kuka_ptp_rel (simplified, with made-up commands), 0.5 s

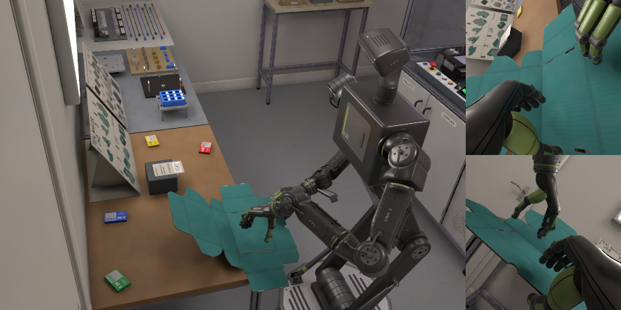R joints -32 12 -33 118 -74 -19 68, 319 -28 13, 62 19 -76, 72 23 65, 50, tips 15 14 124, 21 79 125, 4 80 125, -12 80 122, -28 82 109. L joints 44 39 -66 114 40 -61 -1, 440 71 58, 25 13 -96, -43 90 2, 74, tips 15 -3 124, 21 -92 126, 4 -92 125, -12 -93 121, -27 -94 107. Torso joints 472. Base. Camera 898 1187 1278, -24 -76 -60, -96 27 4

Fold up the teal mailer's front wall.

R: PTP_REL {A1 0.09, A2 0.05, A3 -0.05, A4 0.01, A5 0.21, A6 -0.09, A7 -0.14}
R: GRIP(50.9)
L: PTP_REL {A1 6.61, A2 2.62, A3 -3.54, A4 -4.71, A5 16.87, A6 6.04, A7 -26.40}
L: GRIP(69.1)
L: SET_thumb({thumb_x 0.1, thumb_y -4.6, thumb_z 0.4})
L: SET_index({index_x 0.0, index_y -0.7, index_z 0.2})
L: SET_middle({middle_x 0.1, middle_y 3.5, middle_z 0.0})
L: SET_ring({ring_x 0.0, ring_y 3.7, ring_z 0.0})
L: SET_little({little_x 0.0, little_y 3.8, little_z 1.2})
